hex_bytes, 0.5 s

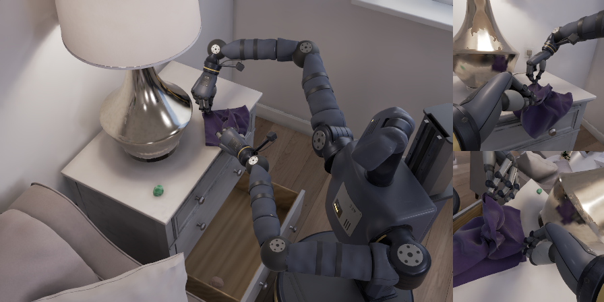R -61 1226 1287, -1 100 -2, -47 -2 -88, 0, tips 20 46 122, 26 57 126, 7 49 123, -10 43 56, -22 41 51. L 34 1211 1150, 2 61 80, 80 47 -37, 0, tips 13 -42 126, 25 -47 125, 6 -52 128, -12 -74 122, -22 -42 51. Camera 2007, 1 75 66, 100 -1 0

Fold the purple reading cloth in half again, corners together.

7F87C07D3800800800FFF80180E7FB8008008008077EE800800800800800800800801800801800800800FFF800800800800800800800800800800800800800800800
